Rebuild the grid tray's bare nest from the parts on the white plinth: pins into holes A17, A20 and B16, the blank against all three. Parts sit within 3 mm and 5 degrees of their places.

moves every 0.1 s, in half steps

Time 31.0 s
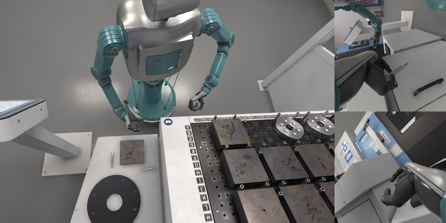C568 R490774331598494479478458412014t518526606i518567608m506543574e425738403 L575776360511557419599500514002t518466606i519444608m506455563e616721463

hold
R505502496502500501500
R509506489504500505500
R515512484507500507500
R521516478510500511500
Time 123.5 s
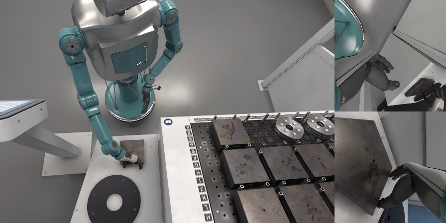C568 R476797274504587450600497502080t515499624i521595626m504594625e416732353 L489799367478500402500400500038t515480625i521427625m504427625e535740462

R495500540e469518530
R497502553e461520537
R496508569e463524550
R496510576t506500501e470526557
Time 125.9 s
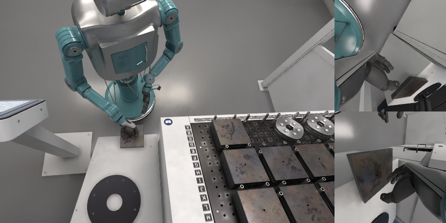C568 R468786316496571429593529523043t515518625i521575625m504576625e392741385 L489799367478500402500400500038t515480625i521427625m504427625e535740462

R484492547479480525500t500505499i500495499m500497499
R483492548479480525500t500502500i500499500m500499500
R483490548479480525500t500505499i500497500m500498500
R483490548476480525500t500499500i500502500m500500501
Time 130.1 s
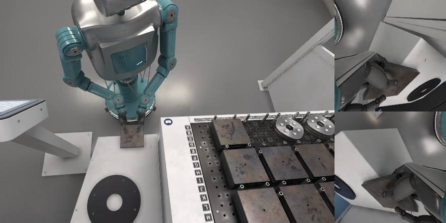C568 R461800328535500406500600499030t515524625i521570625m504569625e389740391 L482800329477499403500400500031t515476624i521431626m504430625e523739428

Rt500505500i500498500m500497500 Lt500497500i500505500m500503500
Rt500506500i500496500m500495500 Lt500495500i500507500m500505500
Rt500506500i500496500 Lt500495500i500507500m500505500
Rt500506500i500495500m500495500 Lt500495500i500507500m500505500
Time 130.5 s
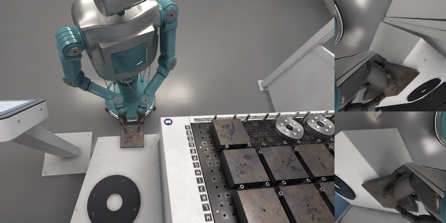C568 R461800328535500406500600500020t515530625i521566625m504565625e389740391 L482800329477500403500400500021t515472624i521436626m504435626e524739428

Rt500505500i500495500m500495500 Lt500495500i500502499m500505500
Rt500505500i500495500m500499500 Lt500496500m500506500
Rt501508498i500496499m500497499 Lt500499500i500506499m500501500
Rt502524491i499486495m500492497 Lt501484495i499516496m500506497
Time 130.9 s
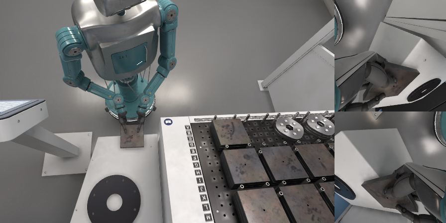C568 R461800328535500406500600500016t515532625i521563626m504564626e389740391 L482800329477500403500400500017t515469625i522438626m504437626e523739428

Rt505538481i499477490m501486494 Lt503469486i498525490m500511494
Rt505541477i499474487m501485492 Lt505460478i498531484m501515492
Rt505541477i498472487m501483492 Lt505461479m501514493
Li503531485
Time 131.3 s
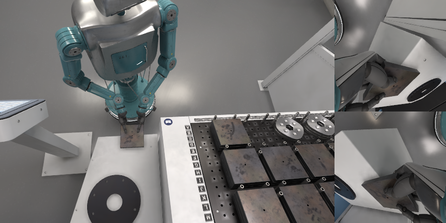C568 R461800328535500406500600500013t515534624i520562625m505563625e389740391 L482800329477500403500400500013t515467624i519439626m505438625e523739428

Ri500473488m500484493
hold
hold
hold
R499500502497500498500 L500498500494500501500
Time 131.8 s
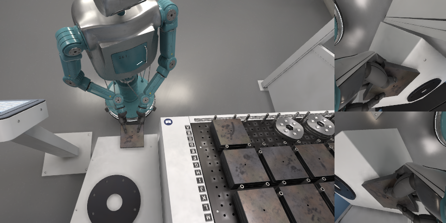C568 R461800328535500406500600500013t515534624i519562625m504563625e389740391 L482800329477500403500400500013t516467624i520439626m505438625e523739428

R499498502492500497500 L501496498491500503500
R499496502484500495500 L499490497483500503500
R500492500478500493500 L499486497476500504500
R500488500478500493500 L501484498476500504500e443510536
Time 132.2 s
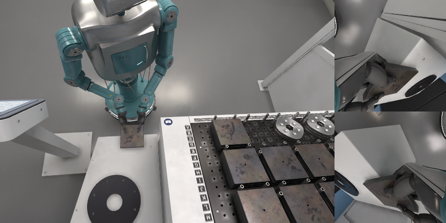C568 R461800328535490407503600491014t515535624i518563625m504564626e390741392 L482800329477490403503401510014t515466623i521437627m505437625e517741433

R500484500483500493500t506539478i501471486m501482492 L498482499482500502500t505464481i499533483e466504519
R501482498484500495500 L497480498484500502500e498500499
R501480496483500493500t505537480i501468485 L498478496484500502500e522496485
R501476496481500492500t505539478i499469486m501481492 L498472496479500503500e534494477
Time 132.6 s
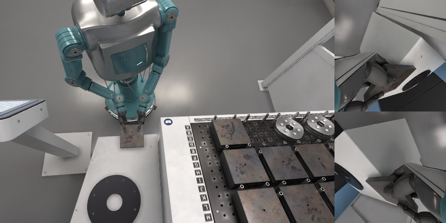C568 R461798328534480408506598481015t515536624i521566626m504566626e391741392 L482798330477481405505402519015t516465623i521436627m505436625e514742434

R501470498475500491500 L497466498473500504500
R501454498474500492500 L496456499473500504500
R500442500477500495500 L496442499478500505500t505463480i498534484
R498434499482500495500 L494432498482502502500
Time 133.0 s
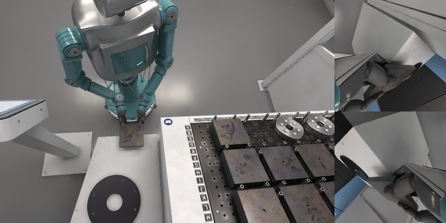C568 R461792328533468411510595469015t515537624i519566626m504567626e390741392 L481792329478468408506405531015t515466623i521436626m505435625e519741432

R497432501483500496500 L493428500483502501500
R497432501485500497500 L493428500484500499500
R497432501485500497500 L493428500486500500500
R497440501486500496500 L493438500487500501500
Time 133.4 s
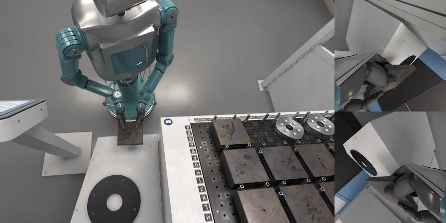C568 R460778328533460415510591461015t515537623i519566626m504567626e385739393 L480778329477460411506408539015t516466623i523436627m505435625e520742439

R498452499488500497500 L494450498487500501500
R501468498 L496466499
hold
hold
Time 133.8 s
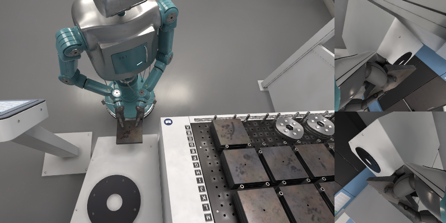C568 R459772328533457416510590458015t515537623i519566626m504567626e383738393 L480773329477457413506410543015t516466623i523436627m505435625e519743441

hold
hold
L498486499
R502484501e502496504 L498482499
R502476501e500488507 L497474501e506484494
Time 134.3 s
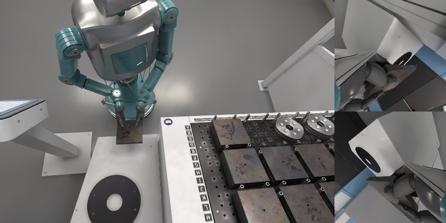C568 R459772328533457416511590458015t515537623i519566626m504567626e383738394 L480772329477457413506410543015t516466623i523436627m505435625e519743441

R502468501e500478507 L497464501494500501500e507474493
R503460499495498497500e501472506 L497458501e505466492
R501452498e502464508 L498450499e505458492
R501444498e500460507 L497442498e504452493
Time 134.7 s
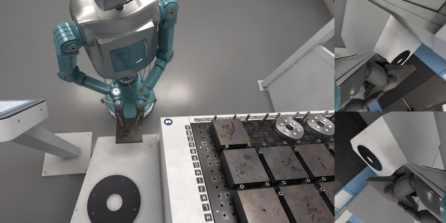C568 R459766328533456416511590457015t515537623i519566626m504567626e383732396 L480766329477456413506410543015t516466623i523436627m505435626e519736441

R502438501e499458509 L497436501e501452498
R502436501e497458508 L497434501e498454503
R502442501e498458506 L497438501e500454500
R503446499e502460504 L498444499e503452495
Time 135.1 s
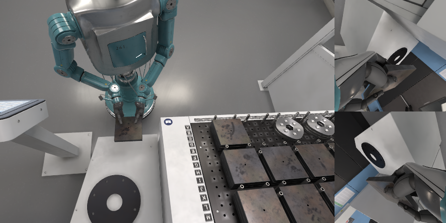C568 R459755328533456416511590457015t515537623i519566626m504567626e382723398 L480755329477456413507410543015t516466623i523436627m505435626e519727442

R502450501e502460504 L497448501e504452493
R502448501e501460503 L497444501e504452493
R502446501e501458503 L497442501e503452495
R502448501e503458502 L497446501e503452492
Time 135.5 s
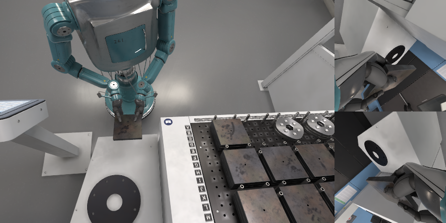C568 R459746328533456416511590457015t515537623i519566626m504567626e382715399 L480746329477456413506410543015t516466623i523436627m505435626e519717441

R502448501e503458502 L497446501e503452492
R502448501e502458501 L497446501e503452492
R503446499e502458501 L498442499e502452494
R502448501e502458501 L497446501e502452494
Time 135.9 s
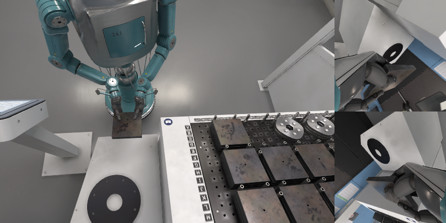C568 R459737328533456416511590457015t515537623i519566626m504567626e383706400 L480737329477456413506410543015t516466623i523436627m505435626e519707441

R502446501e501458503 L497444501e502452494
R502448501e501458503 L497446501e503452495
R502448501e502458501 L497446501e503452492
R502448501e502458501 L497446501e502452494
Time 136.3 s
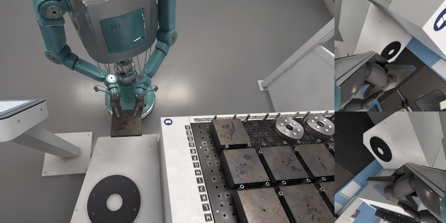C568 R459728328533456416511590457015t515537623i519566626m504567626e383697401 L480728329477457413507410543015t516466623i523436627m505435626e519697441

R502448501e502458501 L497446501e502452494
R502446501e502458501 L497444501e502452494
R502446501e502458501 L497444501e503452495
R503446499e502458501 L498442499e503452495
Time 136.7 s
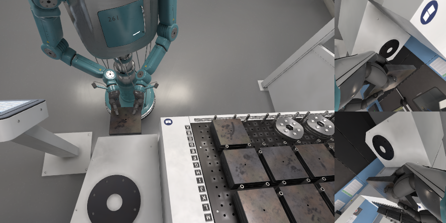C568 R459720328533456416511590457015t515537623i519566626m504567626e383688402 L480720329477457413507410543015t516466623i523436627m505435626e519688440

R503448499e503458499 L500446500e502452494
R502450501e503458499 L499448502e502452494
R502448501e503458499 L497446501e502452494
R502448501e502458501 L497446501e503452495
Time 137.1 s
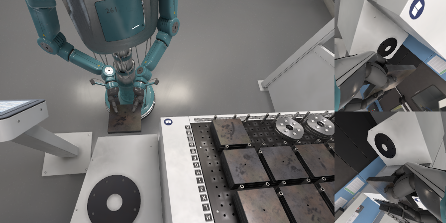C568 R459710328533456416511590457015t515537623i519566626m504567626e383680402 L480711329477457413507410543015t516466623i523436627m505435626e519678440

R502448501496500499500e502458501 L497446501e503452495
R502448501e500458500 L499446502e503454495
R502448501e500458500 L499446502e503454495
R502450501e503458499 L497450501e503452492
